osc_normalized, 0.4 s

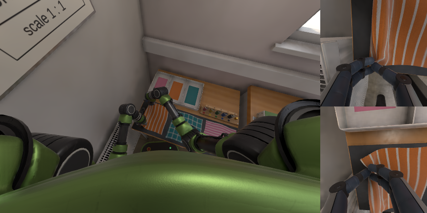R 485 56 66, 4 8 -100, -33 -94 -9, 0, tips 0 -16 144, 12 -3 145, -12 -3 145. L 320 133 67, 4 9 -99, -40 -91 -10, 0, tips 0 4 141, 12 -7 144, -12 -6 144. Base. Head -3 66. Camera 92 -3 877, 40 -2 -91, -5 -100 0

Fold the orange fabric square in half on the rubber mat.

[0.017, 0.056, -0.033, -0.094, 0.042, 0.002, 1.00, 0.000, 0.000, 0.000, 0.000, 0.000, 0.000, 0.000, 0.000, 0.000, 0.020, 0.052, -0.029, -0.100, 0.046, -0.005, 1.00, 0.000, 0.000, 0.000, 0.000, 0.000, 0.000, 0.000, 0.000, 0.000, 0.000, 0.000, 0.000, 0.000, 0.000]
